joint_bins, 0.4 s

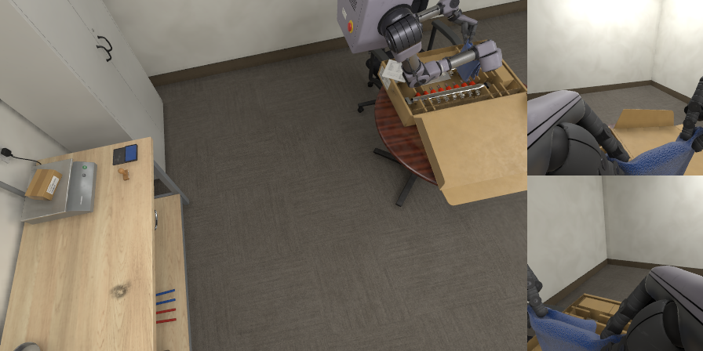R joints 27 -9 80 32 -63 2, 645 -56 254, 4 65 -76, 98 12 15, 0, tips 13 34 125, 21 50 125, 5 45 63, -12 43 56, -28 40 51. L joints 26 -7 82 34 -64 1, 641 64 255, 3 -65 -76, -98 13 -16, 0, tips 8 -40 125, 21 -54 127, 5 -44 67, -12 -41 59, -28 -39 54. Torso joints 719. Base. Camera -560 -1042 1386, 0 45 -89, 98 -18 -9

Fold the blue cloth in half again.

128 128 128 128 128 128 0 128 128 128 128 128 128 128 128 128 128 128 128 128 128 128 128 128 128 128 128 128 0 128 128 128 128 128 128 128 128 128 128 128 128 128 128 128 128 128 123 124
